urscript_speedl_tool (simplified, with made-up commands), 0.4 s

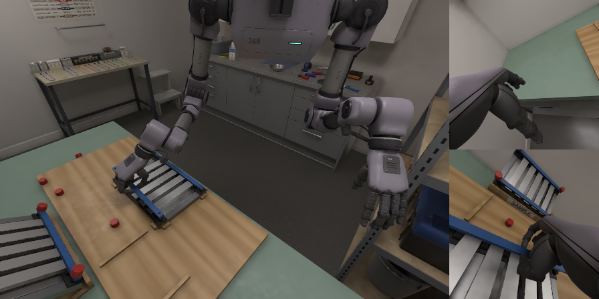R -304 569 521, -6 100 1, -80 -5 -59, 5, tips 15 31 108, 22 57 110, 5 45 63, -12 42 56, -28 40 51. L 349 421 353, 0 100 0, 20 0 98, 96, tips 15 12 123, 26 -105 124, 5 -106 125, -16 -106 122, -40 -102 103. Base. Camera 634, 1 60 80, 100 -2 0

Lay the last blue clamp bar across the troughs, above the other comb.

right: speedl(in_tool([0.001, 0.000, 0.004, 0.00, 0.00, 0.00]), a=5)
right: rq_move(255)
right: set_thumb([0.000, 0.000, 0.000])
right: set_index([0.000, 0.000, 0.000])
right: set_middle([0.000, 0.000, 0.000])
right: set_ring([0.000, 0.000, 0.000])
right: set_little([0.000, 0.000, 0.000])
left: speedl(in_tool([0.000, 0.000, 0.000, 0.00, 0.00, 0.00]), a=5)
left: rq_move(0)
left: set_thumb([0.000, 0.000, 0.000])
left: set_index([0.000, 0.000, 0.000])
left: set_middle([0.000, 0.000, 0.000])
left: set_ring([0.000, 0.000, 0.000])
left: set_little([0.000, 0.000, 0.000])
set_base([0.000, 0.000, 0.000])
